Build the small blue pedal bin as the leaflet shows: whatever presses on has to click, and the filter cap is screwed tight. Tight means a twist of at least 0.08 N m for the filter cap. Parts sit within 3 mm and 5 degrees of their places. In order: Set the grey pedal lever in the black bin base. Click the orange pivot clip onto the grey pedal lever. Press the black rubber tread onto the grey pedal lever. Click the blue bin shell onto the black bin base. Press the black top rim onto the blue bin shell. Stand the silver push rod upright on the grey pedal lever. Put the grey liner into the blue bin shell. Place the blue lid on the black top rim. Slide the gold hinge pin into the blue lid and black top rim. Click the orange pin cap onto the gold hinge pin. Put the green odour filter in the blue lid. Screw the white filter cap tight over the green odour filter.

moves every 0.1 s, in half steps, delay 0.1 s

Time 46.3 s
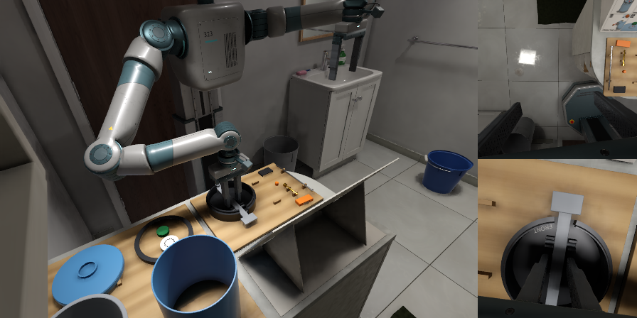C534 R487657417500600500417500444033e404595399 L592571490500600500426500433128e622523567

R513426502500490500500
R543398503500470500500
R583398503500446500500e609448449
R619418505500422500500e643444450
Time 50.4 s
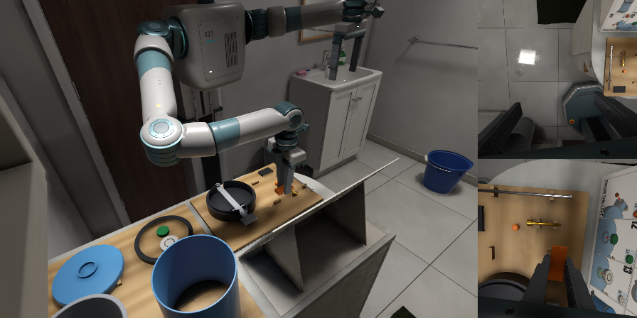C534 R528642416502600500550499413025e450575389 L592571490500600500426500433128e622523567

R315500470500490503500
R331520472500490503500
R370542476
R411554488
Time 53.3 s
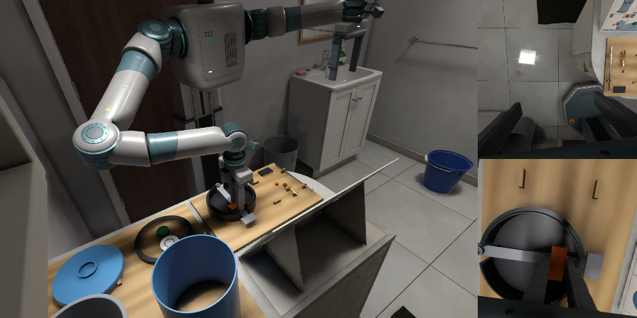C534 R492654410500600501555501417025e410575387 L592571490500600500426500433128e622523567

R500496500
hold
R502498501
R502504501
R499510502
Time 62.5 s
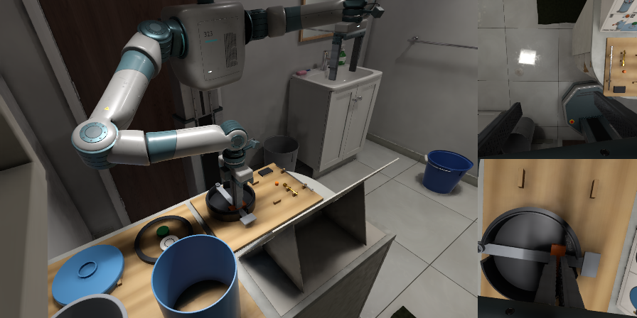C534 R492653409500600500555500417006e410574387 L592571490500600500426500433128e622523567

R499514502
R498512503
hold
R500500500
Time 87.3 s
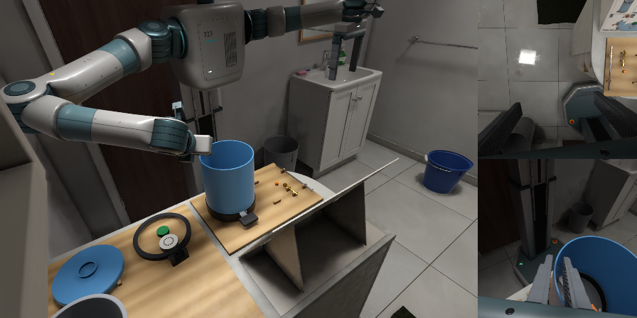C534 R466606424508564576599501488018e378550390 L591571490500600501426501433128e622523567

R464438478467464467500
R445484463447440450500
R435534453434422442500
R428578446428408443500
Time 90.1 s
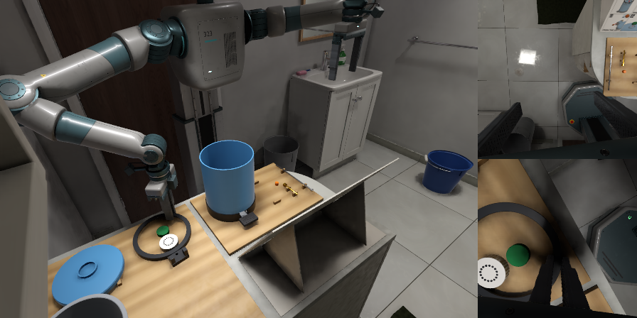C534 R434659405499600500510500600014e360550402 L591571490500600500426501433128e622523567

R500494503
R500466503
R502430501498506499500
R511382498498524499500
R521350499498548499500
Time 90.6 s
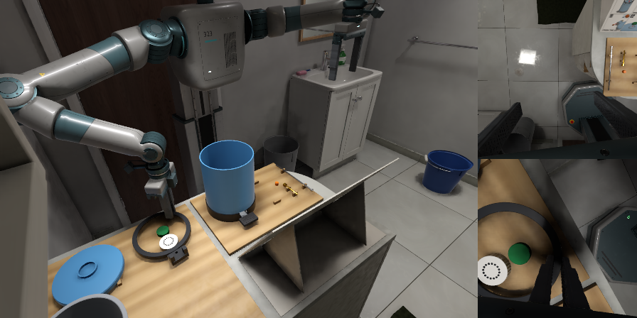C534 R435655405500600500510500599014e359548402 L591571490500600501426501433128e622523567

R539338495500578500500
R552344491500602500500
R562360492502620501500
R568374494500630500500
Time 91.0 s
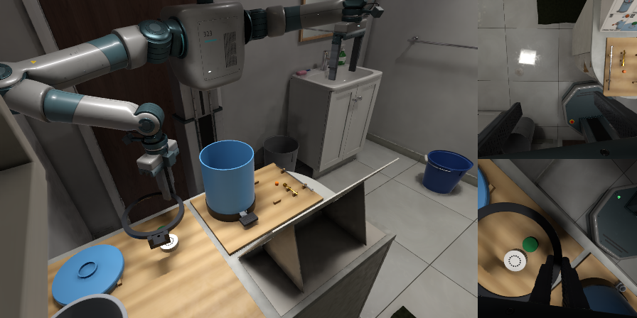C534 R439633404500600500543500590014e357542403 L591571490500600500426501433128e622523567

R569388495500636500500e562504454
R571396496500640500500e570502450
R571406496500642500500
R571416496500642500500
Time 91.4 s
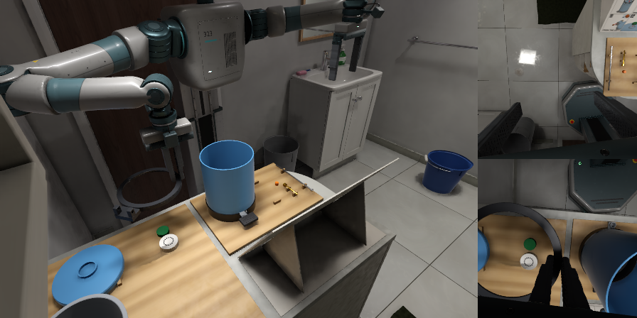C534 R450615402500600500591500541014e365543397 L591571490500600501426501433128e622523567

R571424496500644500500
R569432495500644500500
R568438494500646500500
R568446494500646500500e583498463
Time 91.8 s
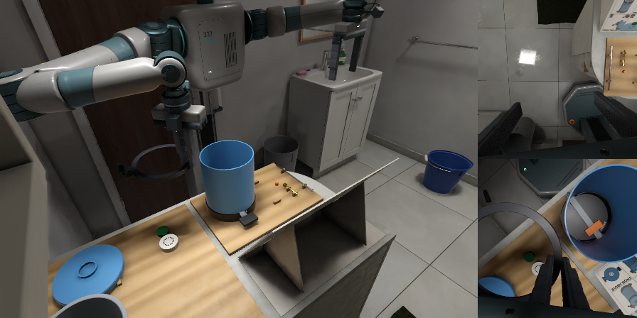C534 R460602401500600500594500467014e377543390 L592571490500600501426501433128e622523567

R568458494500646500500e581496466
R569470492497644500500e580498468
R569492495497640500500e579506472
R566512495499628502500
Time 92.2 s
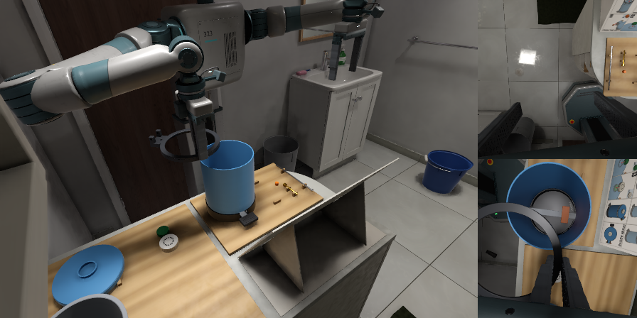C534 R471595400500600501544500410014e389543385 L591571490500600501426501433128e622523567

R551536496500600500500
R534552498500568500500
R517546500498538499500
hold
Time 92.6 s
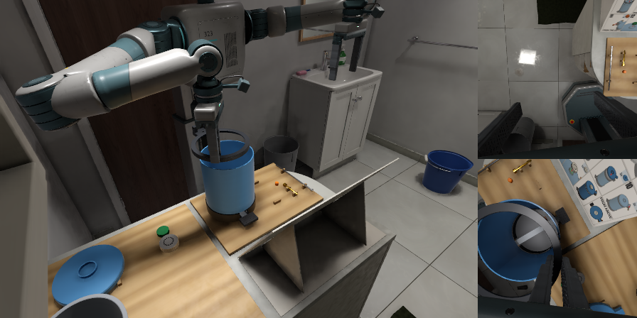C534 R480599399499600500487500401014e398546382 L592571490500600500426501433128e622523567

hold
hold
R499500502
hold
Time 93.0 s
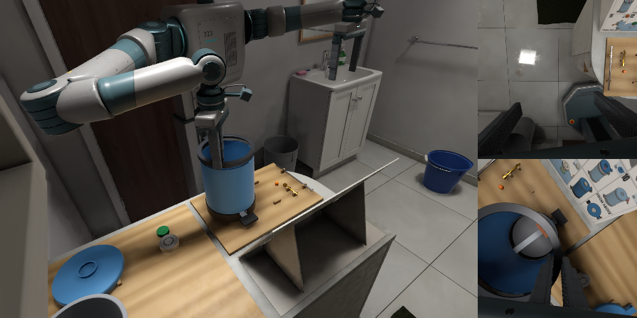C534 R481603399500600499479499402014e399548382 L591571490500600500426501433128e622523567

R499498502503500500500
R499500502
R500502503504502498500
R500508503
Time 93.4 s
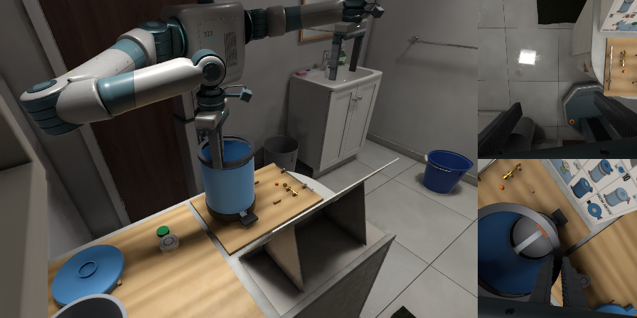C534 R481603399500600500479500402014e399548382 L592571490500600500426500433128e622523567

R499510502503502500500
R499510502
R499508502
hold
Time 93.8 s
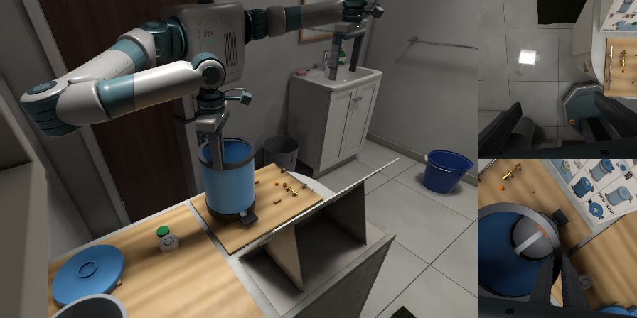C534 R481605399500600501478501402014e398548382 L592571490500600500426501433128e622523567

R499504504
R499504504
R499506504
R499506504
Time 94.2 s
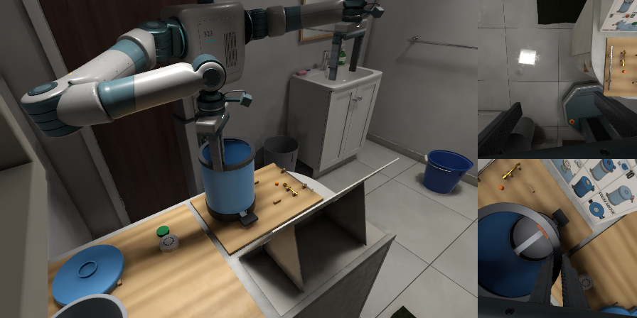C534 R481606399500600501478502402014e398549382 L592571490500600500426501433128e622523567

R500504503
R500502503
R500502503
hold
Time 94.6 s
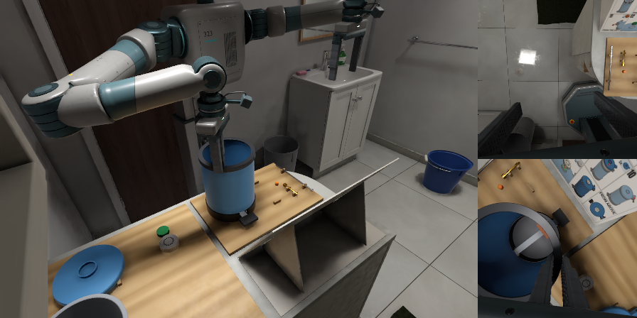C534 R481607399500600501478501402014e398549382 L591571490500600500426501433128e622523567

R500502503
R499502504
R499502504
R499502504
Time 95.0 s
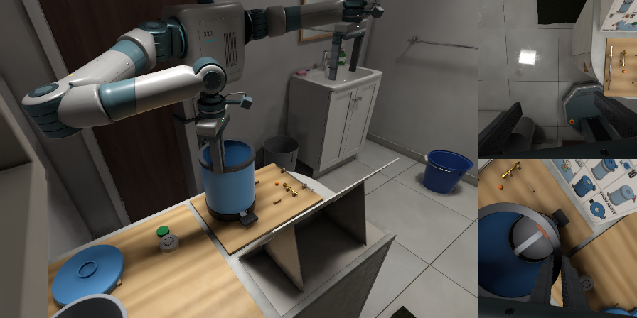C534 R481608399500600501479501402014e398550382 L591571490500600500426501433128e622523567

R499498502
hold
hold
hold
R500498503
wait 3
R499500504
hold
R499502504
R499504504
hold
R499502504
hold
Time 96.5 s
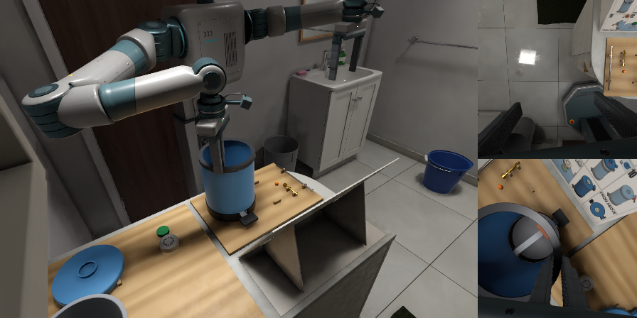C534 R481608399500600501479501402014e398550382 L591571490500600500426501433128e622523567

hold
hold
R499504504
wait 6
R501506506
hold
hold
R500506507
hold
hold
R500498503500500500500
hold
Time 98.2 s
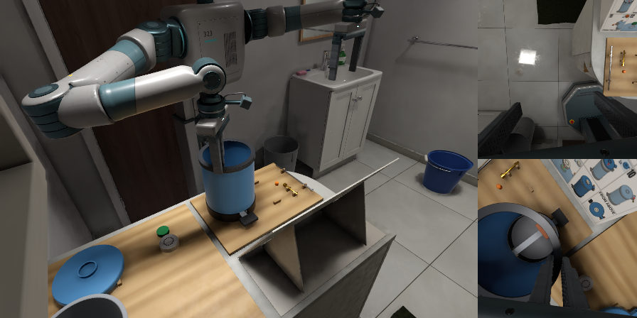C534 R481608399500600500478500402014e398550382 L591571490500600501426501433128e622523567

hold
hold
R499498502
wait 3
R500498503500500500515 L497500500500500500460
R500498503500500500512 L488504483500502500460
R499494502 L476516459500502500460
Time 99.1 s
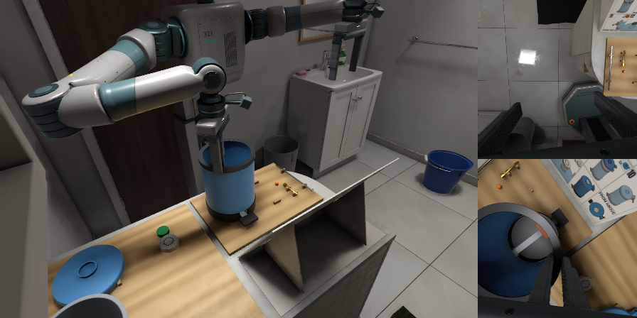C534 R481608399500600500479500402028e398550382 L592571490500600500426501433120e622523567

R497472500503502500500 L458548426500504500460
R490444497 L442582398500506500460
R455412483 L436608379500508500478
R414394468500500500500 L434620372498508499500e479562359
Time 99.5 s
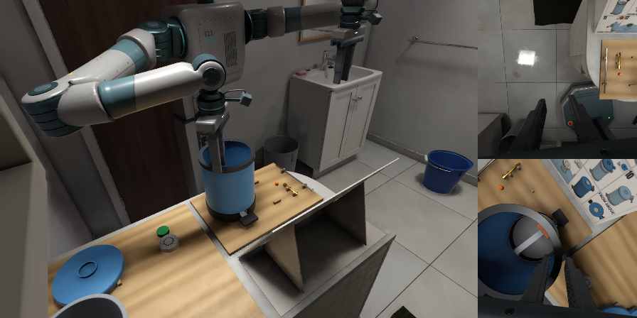C534 R481605399500600501478501402026e398549382 L587577481500600501425501434039e622525556

R374386457 L433626374497508500500e471564363
R349390454500500500534 L430630377497508500500
R338396452 L429636381497508500500
R336404448 L429642381497508500500
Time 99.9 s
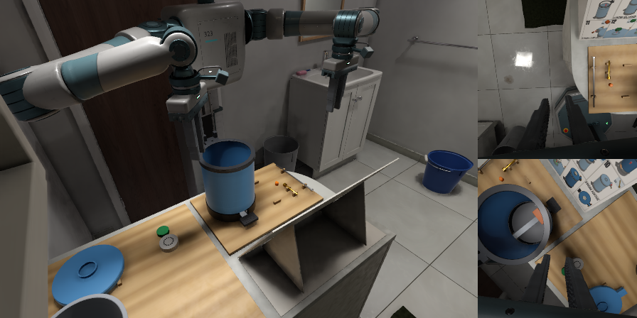C534 R466589393501600501478501402028e382540387 L577596462500600501422501438028e618535535

R341414445 L435650380496508499500
R347428444 L439656381496508499500
R366452448 L442656391497508498500
R390472457 L445650403498508499500
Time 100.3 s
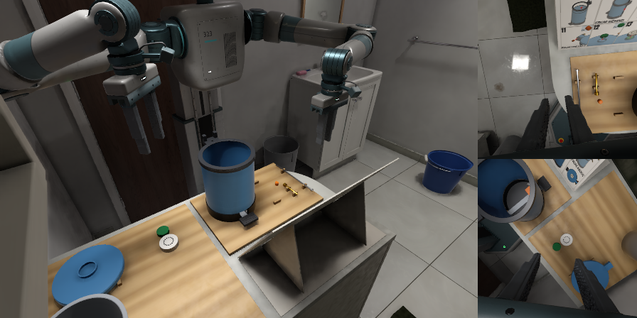C534 R441575384501600501478502402060e361533399 L567618443500600501419500441028e610548516

R426488472498500503500 L454632425
L465610446496504499500
L481574468
R496498502499500502500 L492542487
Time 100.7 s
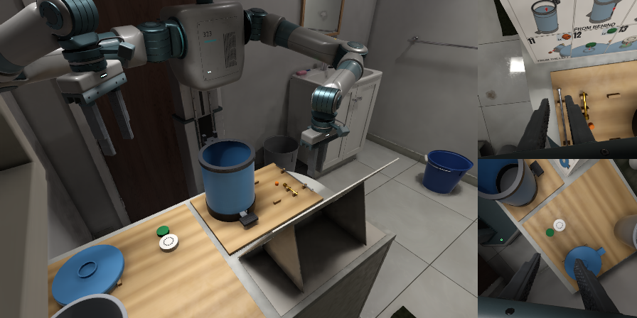C534 R427572378501600501478501402060e352531407 L559639430500600502417501444028e599560503

hold
hold
L499500502
hold
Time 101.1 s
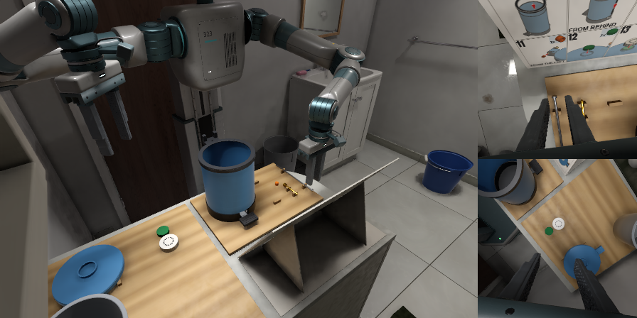C534 R427572378500600501478501402060e352531407 L558645428500600500417500444028e597563502

hold
hold
R502496504 L502498504
R504496505 L505498504
hold
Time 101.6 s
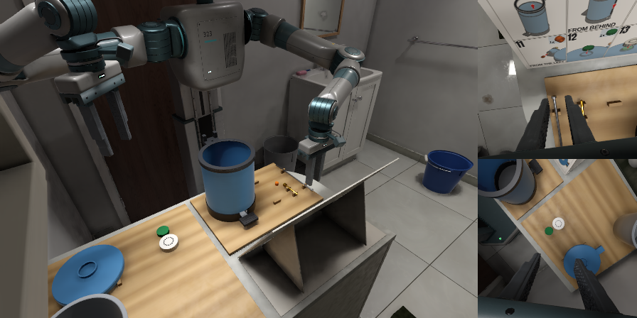C534 R427572378500600501478501402060e352531407 L558645427500600500417500444028e597563502

hold
L500498503
hold
hold
L505522506
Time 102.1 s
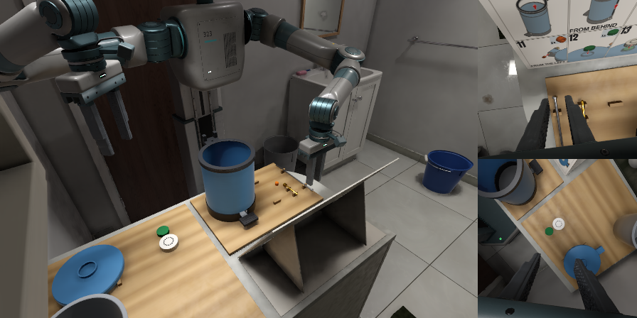C534 R427572378500600501478501402060e352531407 L558645428500600500417500444028e598563502

L510546507
L511566506
L508566503
L504550501500500500500
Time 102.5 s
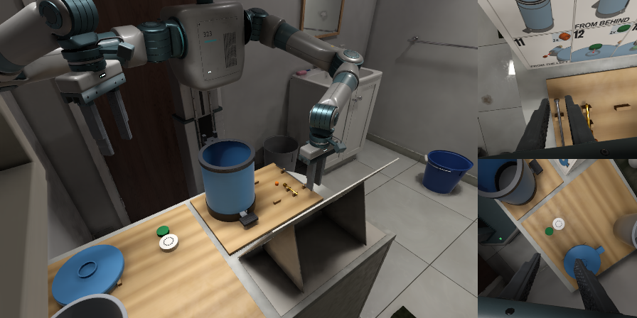C534 R427572378500600501478501402060e352531407 L560651428500600500417500444028e597566503

L502532501
hold
L502506504500500500497
L502502504500500500509
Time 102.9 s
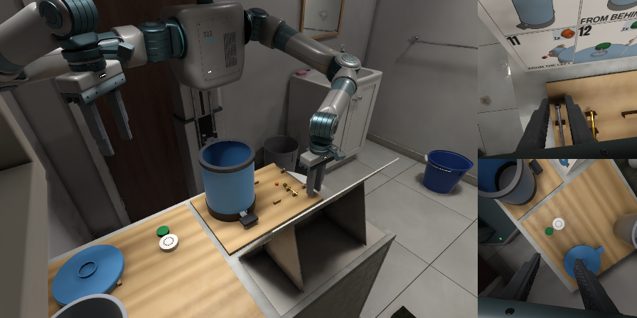C534 R427572378500600501478501402060e352531407 L560657428500600500417500444028e596569503

L502500504500500500497
hold
L500498503500500500497
hold
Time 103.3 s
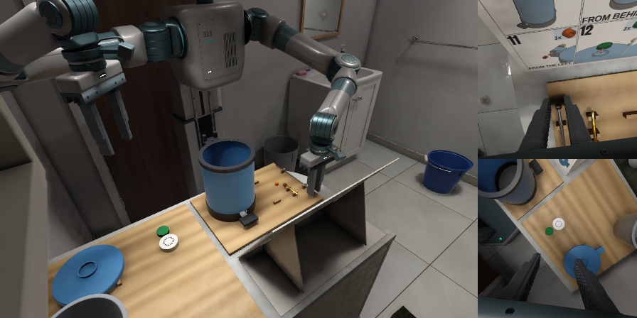C534 R427572378500600501478501402060e352531407 L560657428500600500417500444021e596570503

L499498502500500500497
hold
L499498502500500500497
L500498503
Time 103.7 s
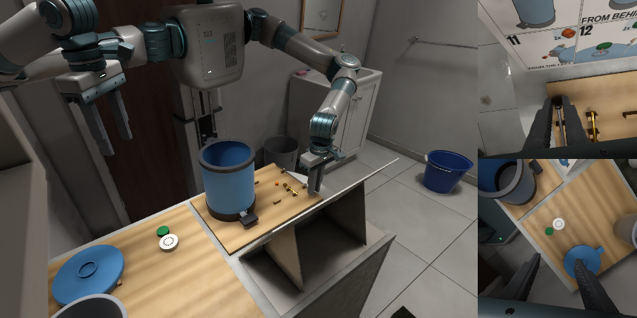C534 R427572378500600501478501402060e352531407 L560657428500600501417500444018e595570503

L500498503500500500497
hold
L500498503500500500497
hold
L500492503
L499464504497500498496
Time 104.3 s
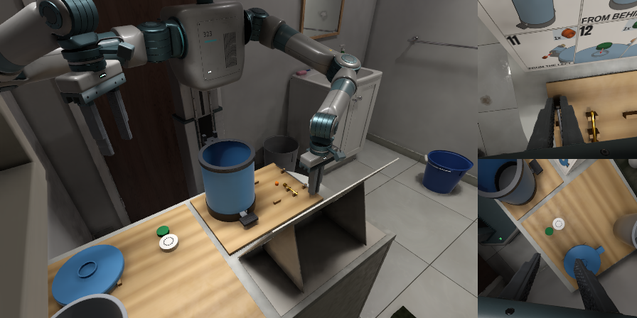C534 R427572378500600501478501402060e352531407 L560657428500600501417501444011e595569503

L498428506495500496509
L495390514492500497500
L487362523491500496500
L477354540491500496500
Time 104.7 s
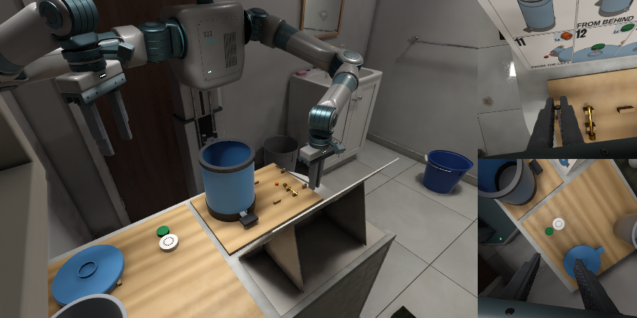C534 R427572378500600501478501402060e352531407 L560649428502600499417501444012e598565504

L462356557492500494509
L453368575492500494500
L442378586492500494500
L433390598492500494500
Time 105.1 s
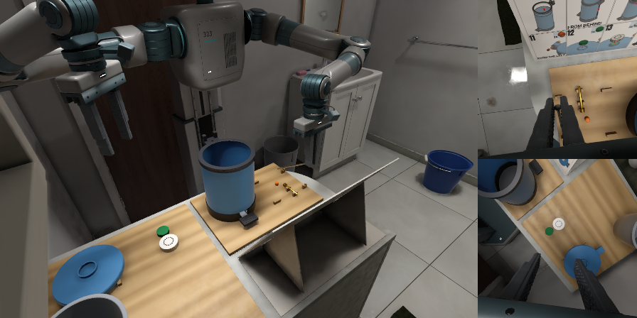C534 R427572378500600501478501402060e352531407 L556630434504600494417500444012e604554507

L426400604492500494500
L424406610
L428406608497500498500
L438388591
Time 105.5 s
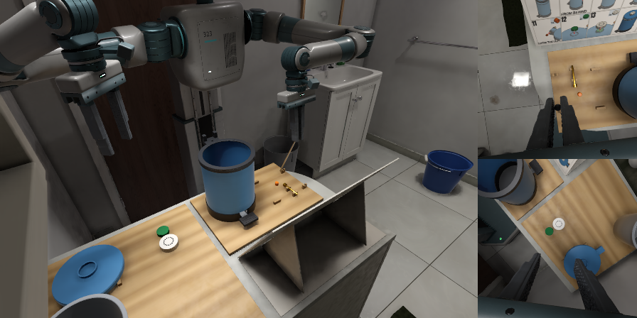C534 R427572378500600501478501402060e352531407 L545611450508599488417500444012e607546510

L446368567
L442358534501502498500
L430360507
L410370482e432366424
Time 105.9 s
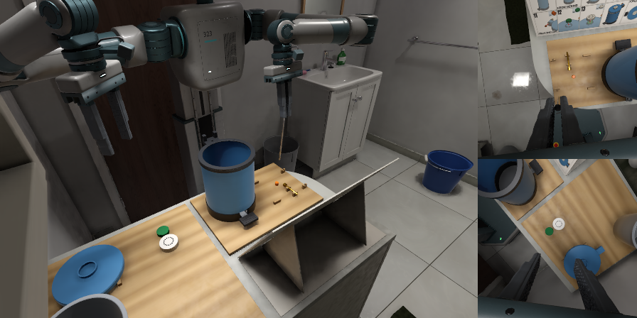C534 R427572378500600501478501402060e352531407 L536593461509599487417500444012e606534507

L397380467e418364420
L386390459498500499500e404374417
L377398457e390394417
L373404456
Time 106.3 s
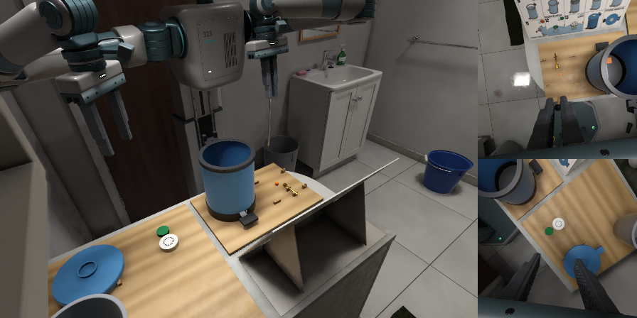C534 R427572378500600501478501402060e352531407 L521574457510599487417501444012e594514494

L371408458497502500500
L371410458497502500500
L370412459e375414450
L372418460496502499500e371402465
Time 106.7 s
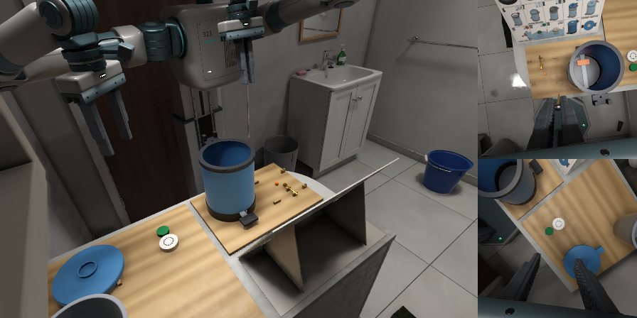C534 R427572378500600501478501402060e352531407 L502560449510599486417501445012e576501482

L375428463e373414472
L393446469
L417464474
L449480484
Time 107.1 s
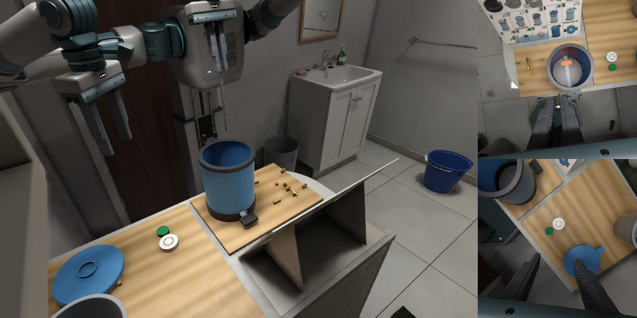C534 R427572378500600501478501402060e352531407 L483549443511598485416501445012e557487477

hold
hold
hold
L498498503
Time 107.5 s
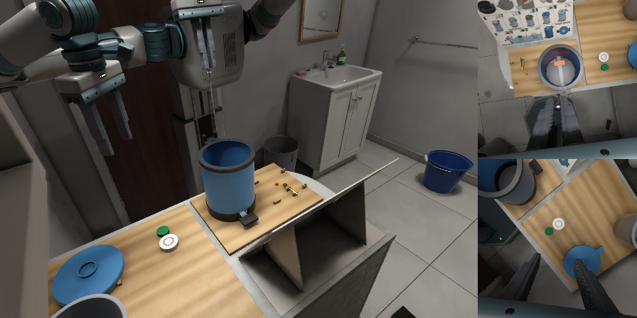C534 R427572378500600501478501402060e352531407 L477546440511598485416500445012e551485475

hold
L498500503500500500490
L494508501498500499500
L488518499497500500500
